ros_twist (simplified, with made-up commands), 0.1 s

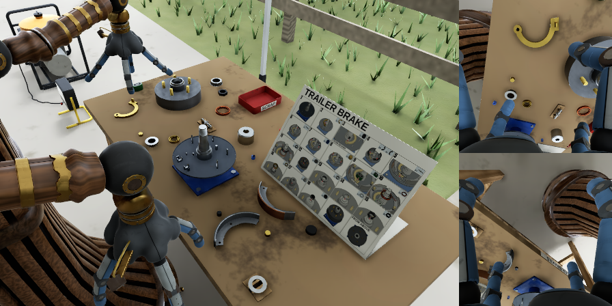R 118 -406 157, 0 0 -100, 1 100 0, 195, tips 0 -110 179, 109 0 179, 0 109 179, -109 0 179. L 399 314 165, 0 0 -100, 42 91 0, 133, tips 0 80 179, 145 0 158, 0 -73 179, -141 0 162. Base. Camera 22 -794 797, 45 60 -66, 81 -59 0

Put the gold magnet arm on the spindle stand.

right_twist: {linear: {x: 0.000, y: 0.000, z: 0.000}, angular: {x: 0.00, y: 0.00, z: 0.00}}
right_gripper: {position: 0.195}
right_thumb: {thumb_x: 0.000, thumb_y: 0.000, thumb_z: 0.000}
right_index: {index_x: 0.000, index_y: 0.000, index_z: 0.000}
right_middle: {middle_x: 0.000, middle_y: 0.000, middle_z: 0.000}
right_ring: {ring_x: 0.000, ring_y: 0.000, ring_z: 0.000}
left_twist: {linear: {x: -0.013, y: 0.081, z: -0.045}, angular: {x: -0.01, y: -0.01, z: -0.68}}
left_gripper: {position: 0.131}
left_thumb: {thumb_x: 0.000, thumb_y: -0.004, thumb_z: -0.010}
left_index: {index_x: 0.009, index_y: 0.000, index_z: 0.000}
left_middle: {middle_x: 0.000, middle_y: 0.000, middle_z: 0.000}
left_ring: {ring_x: 0.000, ring_y: 0.000, ring_z: 0.000}
cmd_vel: {linear: {x: 0.000, y: 0.000}, angular: {z: 0.00}}
